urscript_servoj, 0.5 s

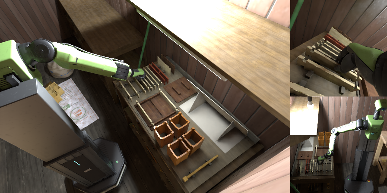R joints -37 55 83 -57 116, 203 -633 79, 1 -17 -98, 7 -98 17, 5, tips 15 36 125, 25 56 126, 7 57 125, -10 38 59. Torso joints 920. Base. Camera -669 -336 1054, 57 -20 -80, -43 -90 -8
servoj([-0.6388, 0.9549, 1.4544, -0.9896, 2.0275])
rq_move(241)
set_thumb([0.015, 0.036, 0.125])
set_index([0.025, 0.056, 0.126])
set_middle([0.007, 0.057, 0.125])
set_ring([-0.010, 0.038, 0.059])
set_torso([0.920])
set_base([0.000, 0.000, 0.0000])

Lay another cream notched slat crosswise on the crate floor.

servoj([-0.5531, 0.9679, 1.6680, -1.3874, 2.0551])
rq_move(255)
set_thumb([0.016, 0.044, 0.122])
set_index([0.024, 0.052, 0.125])
set_middle([0.006, 0.053, 0.124])
set_ring([-0.010, 0.038, 0.060])
set_base([0.000, 0.000, 0.0006])
